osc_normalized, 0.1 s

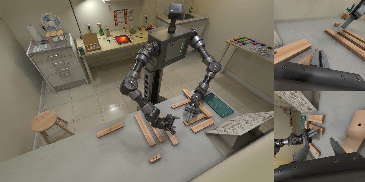R 558 -334 124, 14 81 -57, 24 -59 -77, 68. L 577 -184 42, 45 -79 -42, -87 -50 1, 6. Base. Camera 799 -827 975, -58 36 -73, 55 84 -2

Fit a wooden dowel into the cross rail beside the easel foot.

[0.000, 0.000, 0.000, 0.000, 0.000, 0.000, -0.24, -0.002, -0.002, -0.013, 0.000, 0.000, 0.000, 1.00, 0.000, 0.000, 0.000]
